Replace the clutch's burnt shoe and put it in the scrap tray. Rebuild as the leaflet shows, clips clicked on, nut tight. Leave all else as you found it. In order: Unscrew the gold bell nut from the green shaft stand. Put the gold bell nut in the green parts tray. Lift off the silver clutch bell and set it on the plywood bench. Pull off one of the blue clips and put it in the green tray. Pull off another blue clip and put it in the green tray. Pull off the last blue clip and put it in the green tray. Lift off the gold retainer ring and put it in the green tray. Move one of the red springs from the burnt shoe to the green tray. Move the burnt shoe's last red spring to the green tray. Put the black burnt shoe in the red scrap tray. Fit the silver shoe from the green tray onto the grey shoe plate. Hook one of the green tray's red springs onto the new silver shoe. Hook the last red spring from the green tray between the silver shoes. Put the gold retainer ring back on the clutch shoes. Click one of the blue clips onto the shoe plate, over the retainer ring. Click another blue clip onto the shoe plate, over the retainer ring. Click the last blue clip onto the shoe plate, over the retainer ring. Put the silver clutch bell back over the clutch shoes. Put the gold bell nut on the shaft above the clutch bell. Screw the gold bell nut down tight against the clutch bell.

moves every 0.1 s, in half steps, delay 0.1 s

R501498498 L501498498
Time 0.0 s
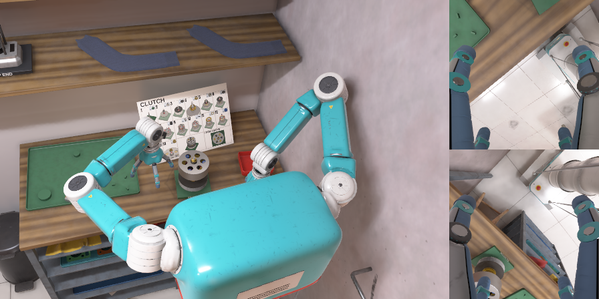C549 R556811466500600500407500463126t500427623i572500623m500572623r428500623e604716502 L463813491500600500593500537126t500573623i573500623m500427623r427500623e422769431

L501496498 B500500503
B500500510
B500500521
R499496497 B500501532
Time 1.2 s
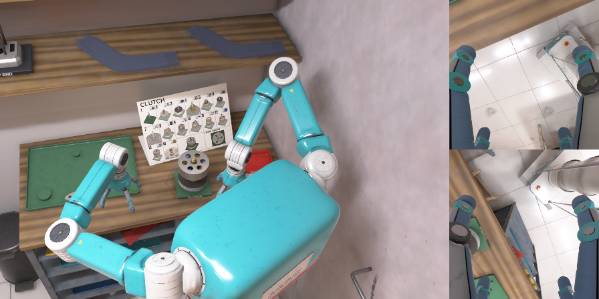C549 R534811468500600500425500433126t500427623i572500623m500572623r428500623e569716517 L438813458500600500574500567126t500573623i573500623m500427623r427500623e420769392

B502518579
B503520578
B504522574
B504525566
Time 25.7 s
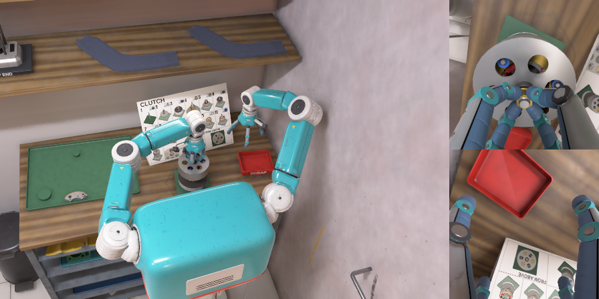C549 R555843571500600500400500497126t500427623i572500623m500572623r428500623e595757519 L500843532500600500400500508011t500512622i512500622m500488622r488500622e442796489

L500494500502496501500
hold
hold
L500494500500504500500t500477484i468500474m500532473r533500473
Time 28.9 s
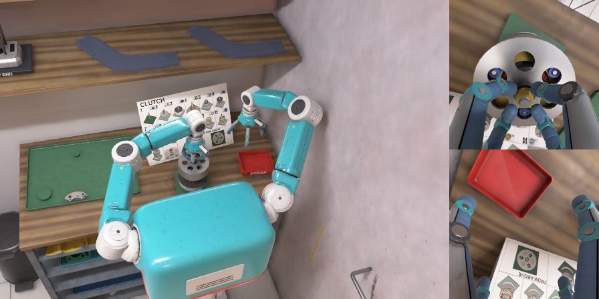C549 R555842571500600500400500497126t500427623i572500623m500572623r428500623e595757519 L500843532500600500481500402026t500520623i520500623m500480623r480500623e442797489

L501496498500524500500
hold
hold
Lt500495500i496500500m500506500r505500500
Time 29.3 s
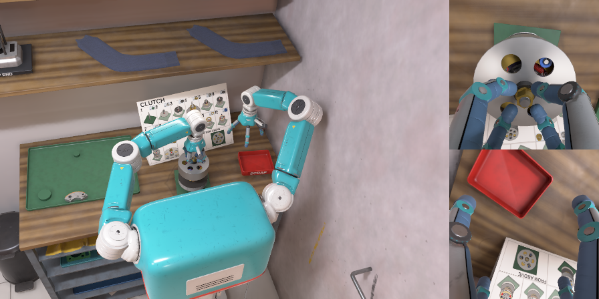C549 R555842571500600500400500497126t500427623i572500623m500572623r428500623e595757519 L500843532500600500453500412026t500520623i520500623m500480623r480500623e442797489

hold
Lt500495500i496500500r505500500
Lt500495500i496500500m500506499r505500500
Lt500499500i496500500m500506500r505500500
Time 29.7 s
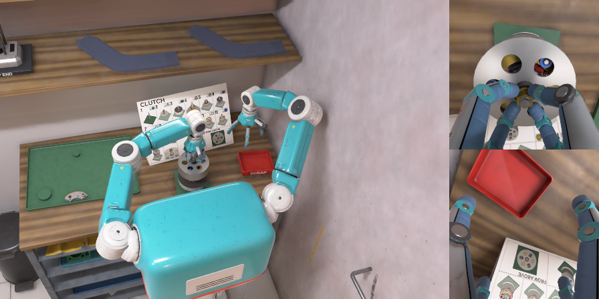C549 R555843571500600500400500497126t500427623i572500623m500572623r428500623e595757519 L500843532500600500453500412017t500515623i516500623m500485624r484500623e442797489

Lt500501500i496500501m500504500r501500500
Lt500499499i499500500m500502499r502500499
Lt500491496i491500495m500510494r511500494
L499498497500474500500t500485493i483500490m500518489r520500489
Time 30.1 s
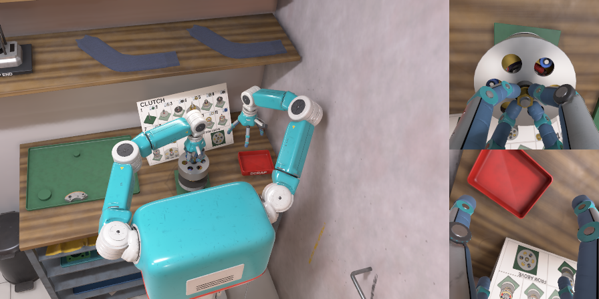C549 R555843571500600500400500497126t500427623i572500623m500572623r428500623e595757519 L500843532500600500453500412015t500516623i515500624m500487624r485500624e442797489

L499496497500426500500i483500490m500518489
L499496497500394500500
L501496498502382501500
L501496498502380501500
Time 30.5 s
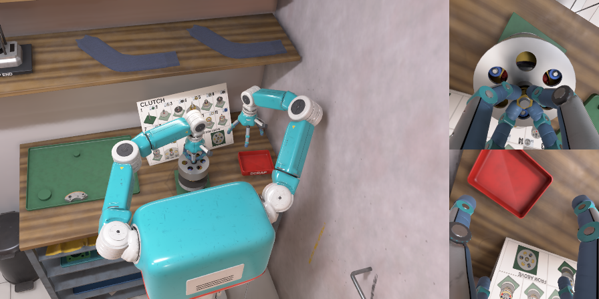C549 R555842571500600500400500497126t500427623i572500623m500572623r428500623e595757519 L500843532500600500508500400012t500513623i513500623m500488623r487500623e442797489

L501496498500382500500
L501496498500382500500
L501496498500382500500e500506500
L501496498503380499500
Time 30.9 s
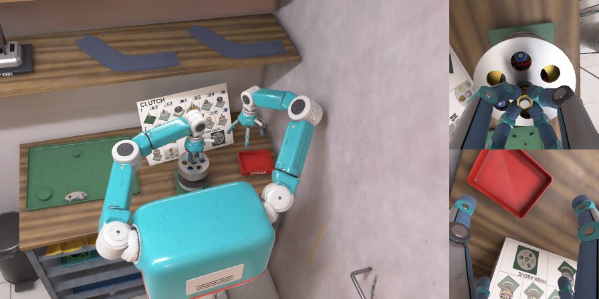C549 R555842571500600500400500497126t500427623i572500623m500572623r428500623e595757519 L500843532500600500583500444012t500513623i513500623m500488623r487500623e442796489

L501496498502380501500t500486492i482500489m500520488r520500488
L501496498500380500500t500487493i483500490m500519489r519500489
L503496499500382500500t500488494i485500491m500518490r518500490
L503496499502382501500t500487493i484500491m500519489r519500489
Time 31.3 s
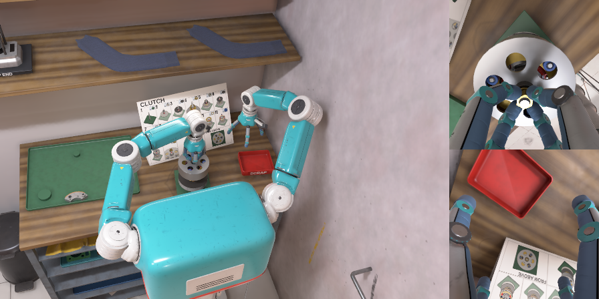C549 R555842571500600500400500497126t500427623i572500623m500572623r428500623e595756519 L500843532500600500596500529012t500513623i513500622m500488623r487500623e442796489

L503496499502380501500t500486492i481500489m500521487r521500487
L503496499502380501500t500484491i479500487m500524484r523500485
L503496499500380500500t500484490i478500486m500525483r524500484e498506499
Re500500500 L501496498500382500500r524500485
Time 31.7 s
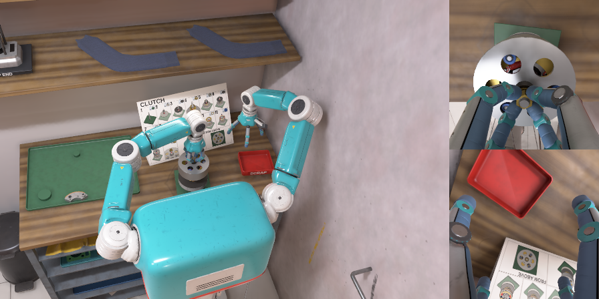C549 R555842571500600500400500497126t500427623i572500623m500572623r428500623e595757519 L500843532500600500538500593012t500513623i513500622m500488623r487500623e442796489

L500494500502380501500e498502499
L502496501502380501500t500486492i481500489m500521487r520500488
L500496500500382500500t500485491i479500487m500523485r523500486
L500496500500382500500t500484491i478500486m500524484r524500485
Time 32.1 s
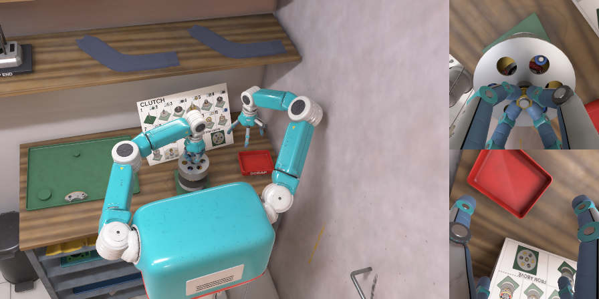C549 R555842571500600500400500497126t500427623i572500623m500572623r428500623e595757519 L500843532500600500452500588012t500513623i513500622m500488623r487500623e442797489

L500496500502380501500
L500494500502380501500
L500496500500380500500
L500496500500406500500
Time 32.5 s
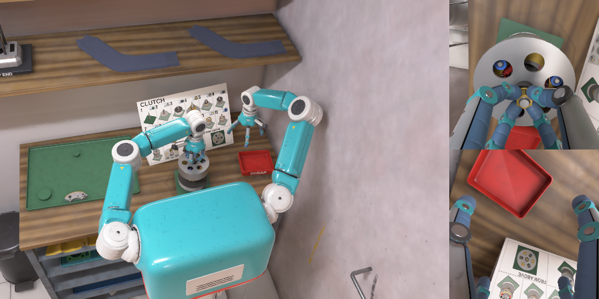C549 R555842571500600500400500497126t500427623i572500623m500572623r428500623e595757519 L500843532500600500402500518012t500513623i513500622m500488623r487500623e442796489

L500496500500454500500
hold
hold
L500496500500504500500t500487493i483500490m500519489r518500490
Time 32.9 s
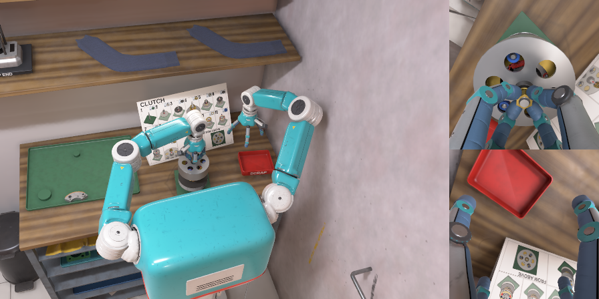C549 R555842571500600500400500497126t500427623i572500623m500572623r428500623e595757519 L500843532500600500401500486012t500513623i513500622m500488623r487500623e442796489

L500496500500508500500t500496498i494500497m500507497r506500497
L501496498500518500500t500501500i501500500m500499500r499500500
L501496498500530500500t500502500i502500500m500498500r498500500
L500496500500550500500t500503500i503500500m500497500r497500500
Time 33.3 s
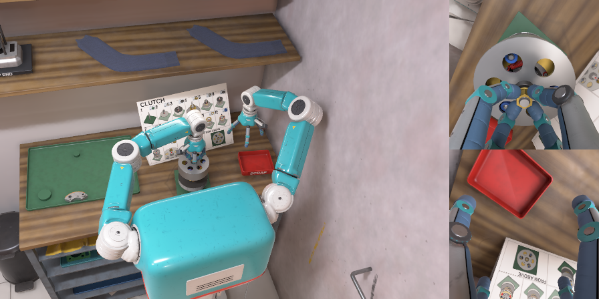C549 R555842571500600500400500497126t500427623i572500623m500572623r428500623e595757519 L500843532500600500400500496015t500515623i515500623m500486624r486500623e442796489

L501496498500572500500t500504500i504500500m500496500r496500500
L499496497500594500500t500505499i505500500m500494499r495500500
L499496497500608500500t500503500i503500500
L501498498500614500500
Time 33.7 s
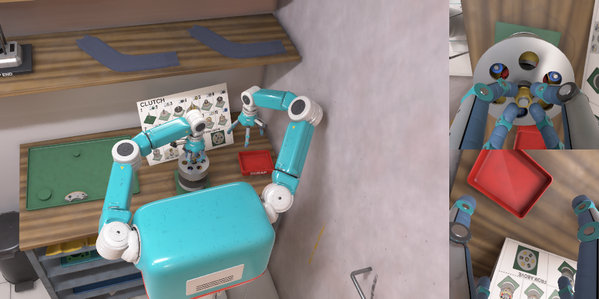C549 R555842571500600500400500497126t500427623i572500623m500572623r428500623e595757519 L500843532500600500415500552024t500519623i519500623m500482623r482500623e442796489

L501498498500616500500m500499500
L501496498500616500500e498510499
L499496497500618500500
L501496498500618500500
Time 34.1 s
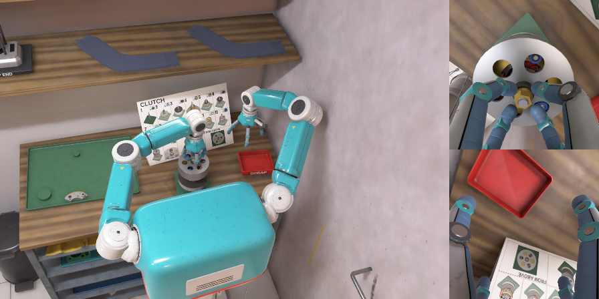C549 R555843571500600500400500497126t500427623i572500623m500572623r428500623e595757519 L500843532500600500484500599027t500520623i520500623m500480623r480500623e442796489

L501496498500616500500
L502496497500616500500
L499496497500616500500
L498496499500616500500
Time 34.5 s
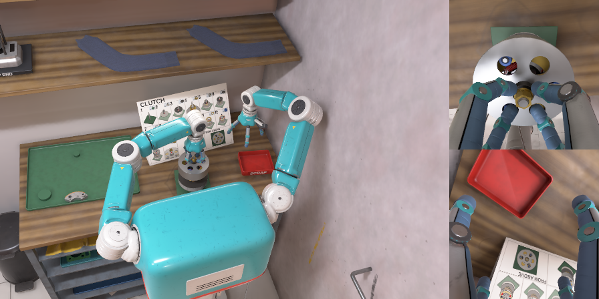C549 R555842571500600500400500497126t500427623i572500623m500572623r428500623e595757519 L500843532500600500566500575027t500520623i520500623m500480623r480500623e443796489

L501496498500616500500
L501496498500618500500
L501496498498616499500
L501496498498616499500
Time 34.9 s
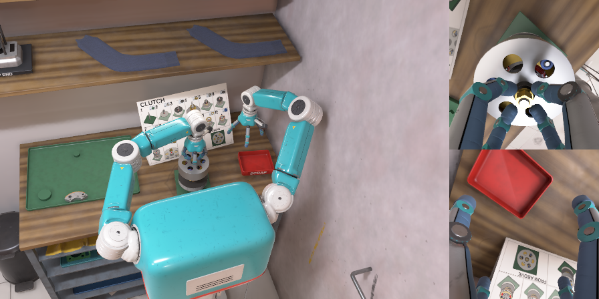C549 R555842571500600500400500497126t500427623i572500623m500572623r428500623e595757519 L500843532500600500600500498027t500520623i520500623m500480623r480500623e442796489

L501496498500616500500
L501496498500618500500
L499496497500618500500
L499496497500616500500
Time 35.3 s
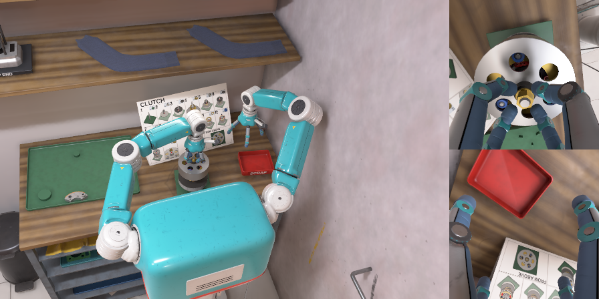C549 R555842571500600500400500497126t500427623i572500623m500572623r428500623e595757519 L500843532500600500563500422027t500520623i520500623m500480623r480500623e442796489

L501498498500616500500
L501498498500616500500
L501496498500610500500
L498496499500568500500
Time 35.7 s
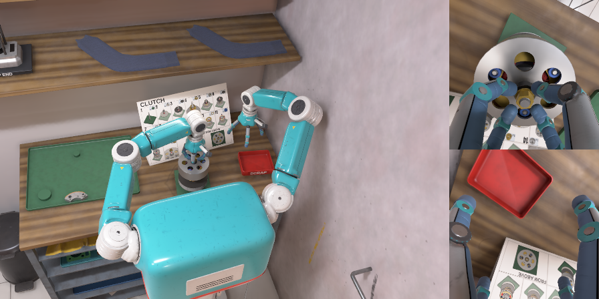C549 R555843571500600500400500497126t500427623i572500623m500572623r428500623e595757519 L500843532500600500481500402027t500520623i520500623m500480623r480500623e442796489

L500496500500524500500
L501496498
hold
Lt500495500i497500500m500503500r504500500
L501496498500500500500i496500500m500504500r505500500
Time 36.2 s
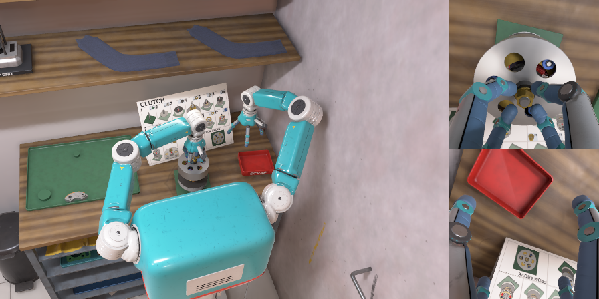C549 R555843571500600500400500497126t500427623i572500623m500572623r428500623e595757519 L500843532500600500462500407027t500520623i520500623m500480623r480500623e442796489

Lt500494500m500504500r505500500
Lt500494500i496500500m500504500r505500500
Lt500499500i496500500m500504500r505500500
Li496500500m500505500r501500499
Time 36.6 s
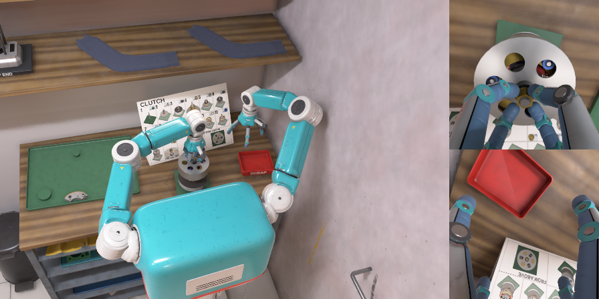C549 R555842571500600500400500497126t500427623i572500623m500572623r428500623e595757519 L500843532500600500462500407018t500515624i516500623m500484623r485500624e442796489

Li499500500m500505500
Li501500500m500505500r500500499
L499496497500492500500t500492497i491500496m500508496r511500496
L499496497500452500500t500485493i481500490m500516490r520500490
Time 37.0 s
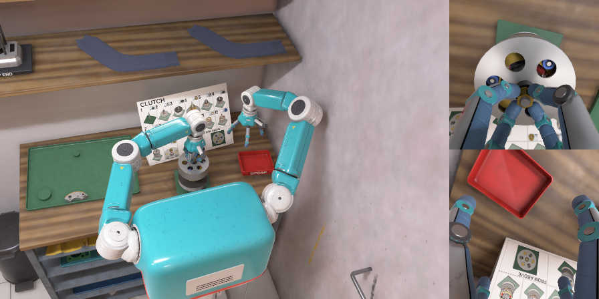C549 R555843571500600500400500497126t500427623i572500623m500572623r428500623e595757519 L500843532500600500463500407015t500515624i515500624m500487624r485500623e442796489

L499498497500410500500t500481489i475500484m500523484r526500484e502506501
L501496498500390500500
L501496498500384500500r524500485
L501496498500384500500i477500485
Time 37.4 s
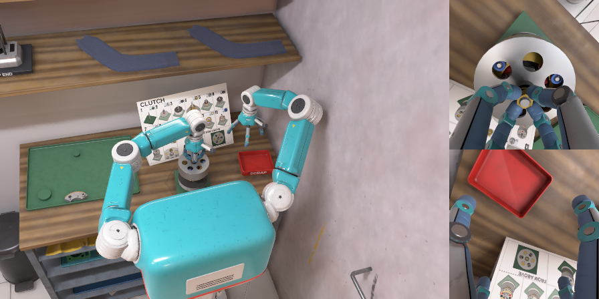C549 R555842571500600500400500497126t500427623i572500623m500572623r428500623e595756520 L500843533500600500527500404011t500513623i513500623m500488623r487500623e442796489

L502496497502384501500
L502496497502384501500
L501496498500386500500
L501496498500386500500
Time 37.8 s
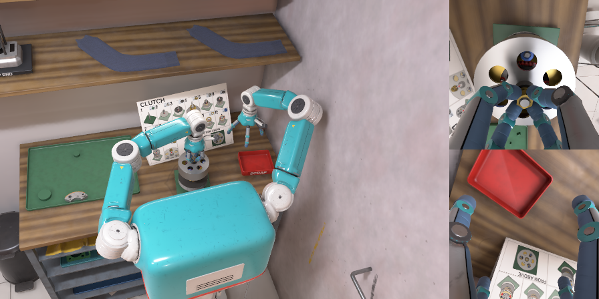C549 R555842571500600500400500497126t500427623i572500623m500572623r428500623e595756520 L500843532500600500591500459011t500513623i513500623m500488623r487500623e442796489

L501496498502386501500
L503496499503384499500
L503496499501384498500e497506501
L503496499500386500500
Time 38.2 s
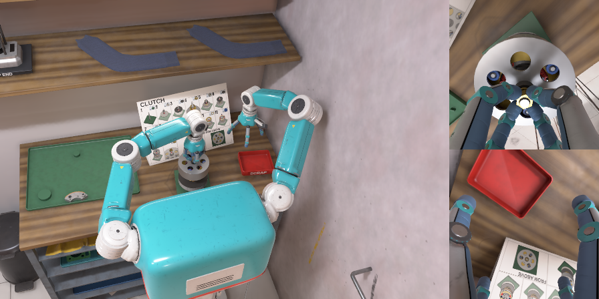C549 R555842571500600500400500497126t500427623i572500623m500572623r428500623e595756520 L500843532500600500591500542011t500513623i513500622m500488623r487500623e442796489

L503494499500384500500
L503496499502384501500
L501496498502384501500i477500486m500523484
L503496499500386500500e501502498
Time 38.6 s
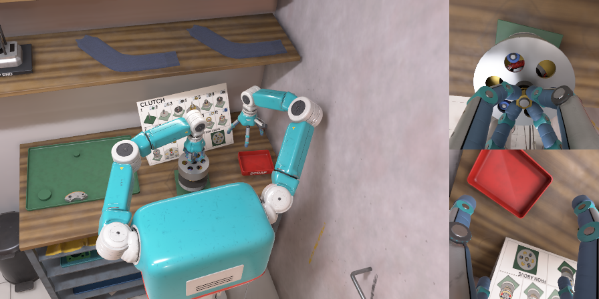C549 R555842571500600500400500497126t500427623i572500623m500572623r428500623e595757519 L500843532500600500527500596011t500513623i513500622m500488623r487500623e442796489

L502496501500386500500
L500496500502384501500
L500496500502384501500
L500496500500384500500
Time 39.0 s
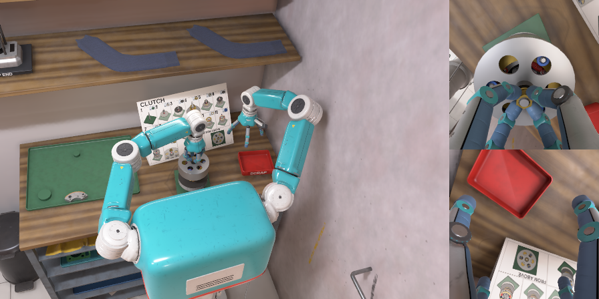C549 R555843571500600500400500497126t500427623i572500623m500572623r428500623e595756520 L500843532500600500445500584011t500513623i513500623m500488623r487500623e442796489

L500496500500384500500
L500496500500386500500
L500496500502394501500e502506501
L500496500502432501500
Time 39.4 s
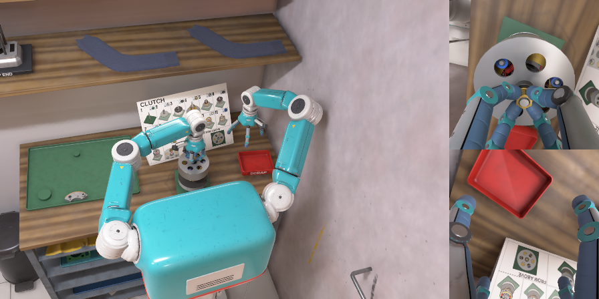C549 R555842571500600500400500497126t500427623i572500623m500572623r428500623e595756520 L500843532500600500401500514011t500513623i513500623m500488623r487500623e442795489

L500496500500474500500
hold
hold
L501496498500504500500t500488493i482500490m500518489r518500490
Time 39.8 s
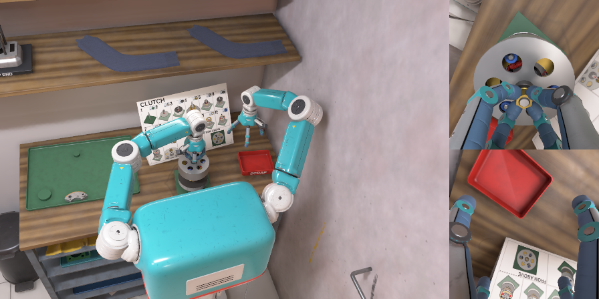C549 R555842571500600500400500497126t500427623i572500623m500572623r428500623e595756519 L500843532500600500400500493011t500513623i513500623m500488622r487500623e442796489

L501496498500508500500t500496498i493500497m500507497r506500497
L500496500500518500500t500501500i501500500m500499500r499500500
L500496500500530500500t500502500i502500500m500498500r498500500
L500496500500550500500t500503500i503500500m500497500r497500500
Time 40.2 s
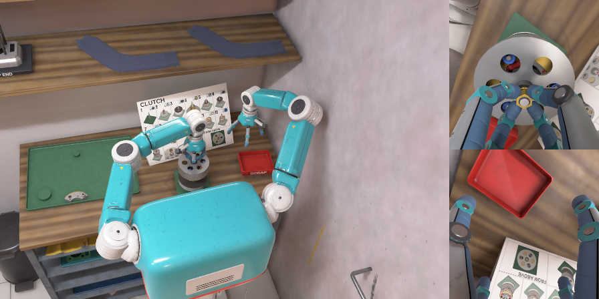C549 R555842571500600500400500497126t500427623i572500623m500572623r428500623e595756519 L500843532500600500400500503015t500515623i515500623m500486623r486500623e442796489

L501496498500572500500t500504500i504500500m500496500r496500500
L502496497500594500500t500505500i505500500m500495500r495500500
L500496496500608500500t500503500i503500500m500495500
L499496497500616500500m500497500
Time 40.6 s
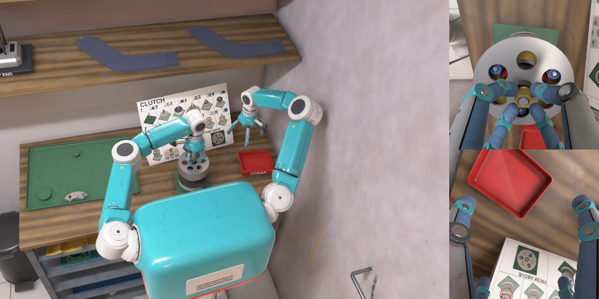C549 R555843571500600500400500497126t500427623i572500623m500572623r428500623e595756519 L500843532500600500418500558024t500519623i519500623m500482623r482500623e442796489

L500496500500616500500
L501496498500616500500r499500500
L501498498500616500500
L501496498500616500500
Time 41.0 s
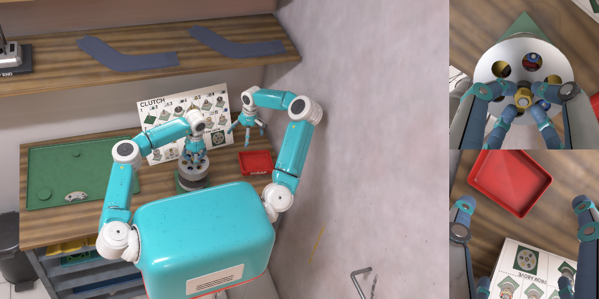C549 R555843571500600500400500497126t500427623i572500623m500572623r428500623e595756519 L500843532500600500491500600027t500520623i520500623m500480623r480500623e442796489

L501496498500616500500
L499496497500616500500
L499496497500618500500
L501496498500616500500
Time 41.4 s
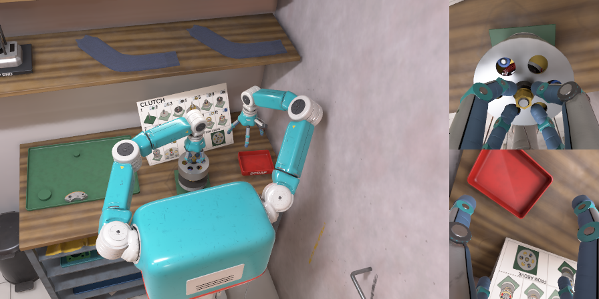C549 R555843571500600500400500497126t500427623i572500623m500572623r428500623e595756519 L500842532500600500571500571027t500520623i520500623m500480623r480500623e442796489

L501496498500618500500
L501498498500618500500
L499498497498616499500e496506500
Re500502500 L499496497498616499500
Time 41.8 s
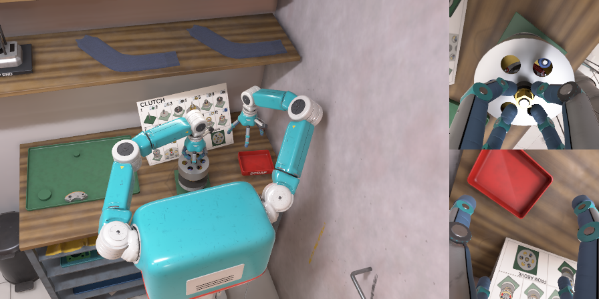C549 R555842571500600500400500497126t500427623i572500623m500572623r428500623e595756519 L500843532500600500600500491027t500520623i520500623m500480623r480500623e442795489

L501494498500618500500e498508499
L501494498501618498500
L499502497500616500500
L500498500500616500500
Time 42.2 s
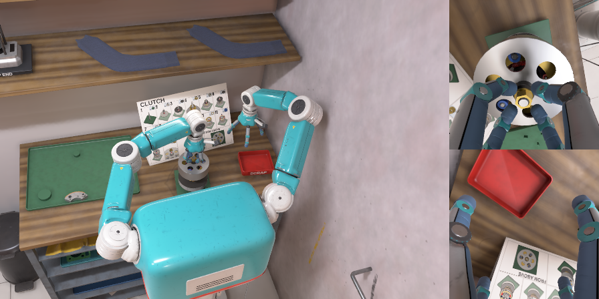C549 R555842571500600500400500497126t500427623i572500623m500572623r428500623e595756519 L500843532500600500557500418027t500520623i520500623m500480623r480500623e442797489

L501496498500616500500
L501494498500616500500
L501496498500610500500
L501498498500568500500
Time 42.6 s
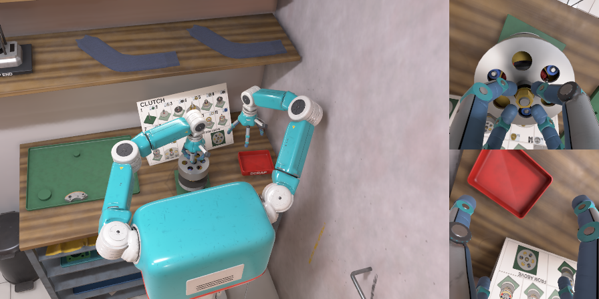C549 R555842571500600500400500497126t500427623i572500623m500572623r428500623e595757519 L500842532500600500475500403027t500520623i520500623m500480623r480500623e442796489

L501496498500524500500
hold
hold
Lt500495500i496500500m500504500r504500500
Lt500494500i495500500m500505500r505500500
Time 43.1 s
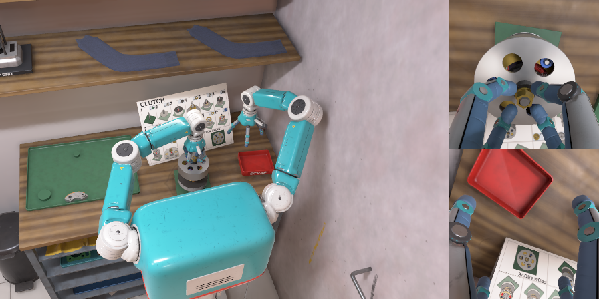C549 R555842571500600500400500497126t500427623i572500623m500572623r428500623e595757519 L500843532500600500456500410027t500520623i520500623m500480623r480500623e442796489

Li495500500m500505500r505500500
Lt500494500i495500500m500505500r505500500
Lt500499500i495500500m500505500r505500500
Li499500500m500505500r501500500
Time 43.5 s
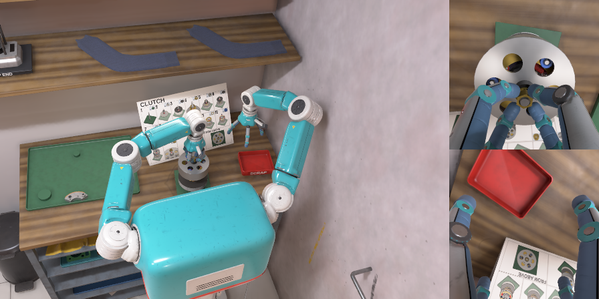C549 R555842571500600500400500497126t500427623i572500623m500572623r428500623e595757519 L500842532500600500456500410017t500515624i515500624m500485623r484500623e442796489

Lt500497499i497500499m500502499r503500499
Lt500490495i489500494m500510494r512500494
L501498498500492500500t500484491i480500488m500518489r520500488
L501498498500452500500t500480489i475500484m500523485r525500484
L501496498500406500500t500481489
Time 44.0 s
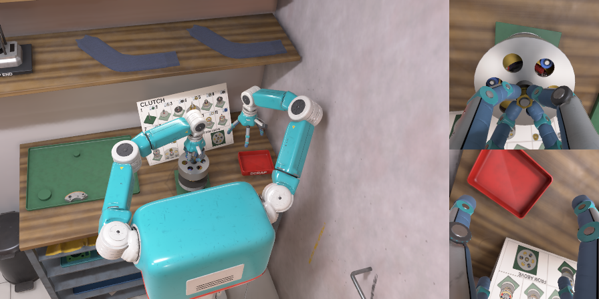C549 R555842571500600500400500497126t500427623i572500623m500572623r428500623e595757519 L500843532500600500458500409012t500513623i514500623m500487623r486500623e442796489

L501494498502386501500
L500496500502382501500
L500496500500380500500
L501494498500380500500e498504499
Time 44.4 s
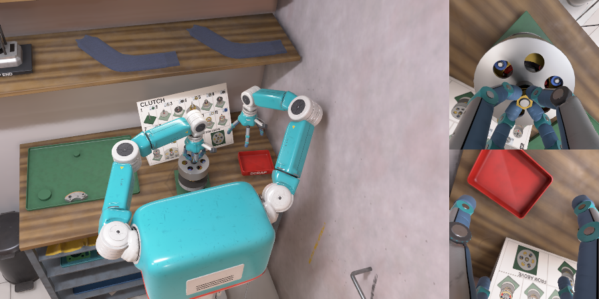C549 R555842571500600500400500497126t500427623i572500623m500572623r428500623e595757519 L500843532500600500533500406011t500512623i513500623m500488623r486500623e442796489

Re500500500 L501496498500380500500
L501496498500380500500e498504499
L501496498502382501500
L501496498502380501500
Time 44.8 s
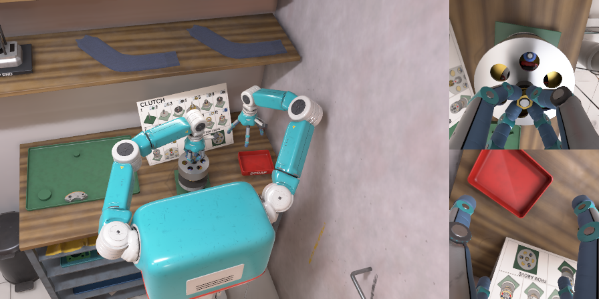C549 R555842571500600500400500497126t500427623i572500623m500572623r428500623e595757519 L500843532500600500594500467011t500512623i513500623m500487623r486500623e442796489

L501496498500380500500
L501496498501382498500
L501496498500380500500
L501496498500380500500
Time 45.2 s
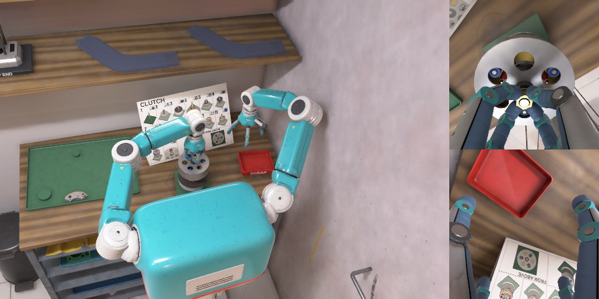C549 R555842571500600500400500497126t500427623i572500623m500572623r428500623e595757519 L500843532500600500585500552011t500512623i513500623m500487623r486500623e442796489

L501496498502382501500e500506500
L501496498502382501500
L503496499500380500500
L503496499500380500500
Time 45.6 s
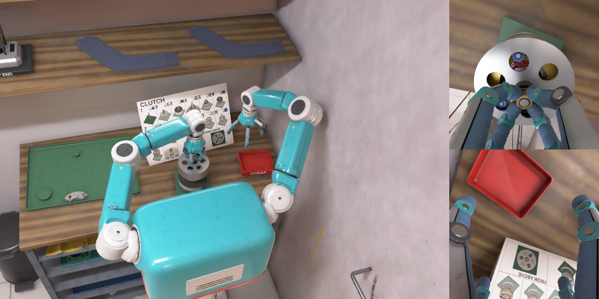C549 R555843571500600500400500497126t500427623i572500623m500572623r428500623e595757519 L500843532500600500513500599011t500512623i513500623m500487623r487500623e442797489

L503496499500380500500
L503496499500382500500
L503496499500382500500
L501496498502380501500
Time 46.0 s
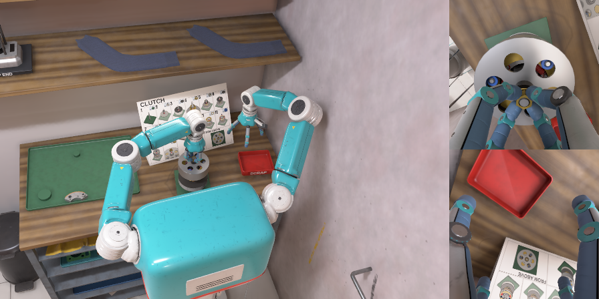C549 R555842571500600500400500497126t500427623i572500623m500572623r428500623e595757519 L500842532500600500431500573011t500512623i513500623m500487623r487500623e442796489

L500496500502380501500
L502496501500388500500e503504499
L500496500500430500500
L500496500500474500500
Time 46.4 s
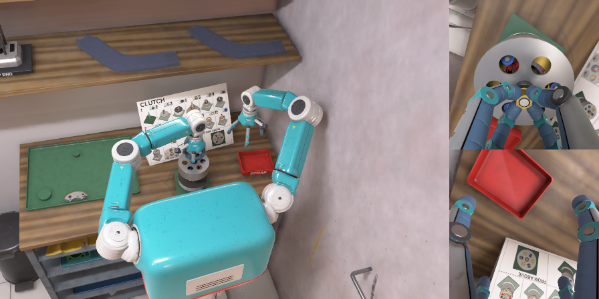C549 R555842571500600500400500497126t500427623i572500623m500572623r428500623e595756519 L500842532500600500400500495011t500512623i513500623m500488623r487500623e442796489

hold
hold
L500496500500504500500t500487493i482500490m500518490r518500490
L500496500500508500500t500495498i494500497m500507497r507500497
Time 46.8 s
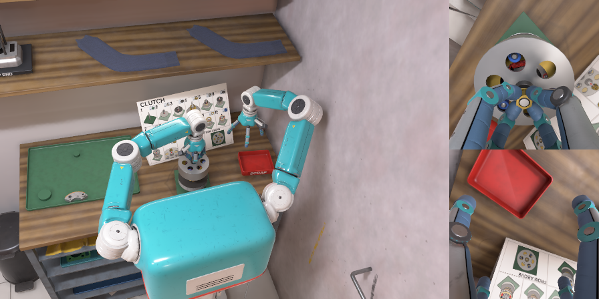C549 R555843571500600500400500497126t500427623i572500623m500572623r428500623e595756520 L500842532500600500401500483011t500512623i513500623m500487623r487500623e442796489

L500496500500518500500t500501500i501500500m500499500r499500500
L500496500500530500500t500502500i502500500m500498500r498500500
L501496498500550500500t500503500i503500500m500497500r497500500
L501496498500572500500t500504499i503500499m500496499r496500499
